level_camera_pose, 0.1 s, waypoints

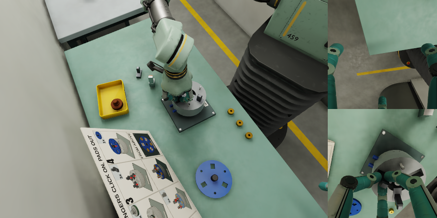R 14 570 319, 5 100 3, 89 -6 44, 8, tips 0 -10 145, 10 6 146, -12 7 146. L 386 472 -29, 0 100 0, -73 0 69, 142, tips 0 82 147, 71 -41 147, -71 -41 147. Base. Camera 689, -6 90 43, 100 6 0
R503643330505600503589494544008t500500500i500500500m500500500 L597618243500600500427500569142t500500500i500500500m500500500 B500500500

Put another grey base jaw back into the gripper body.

R503642329505600503589494544000t499503499i480496489m519497490 L597618243500600500427500568142
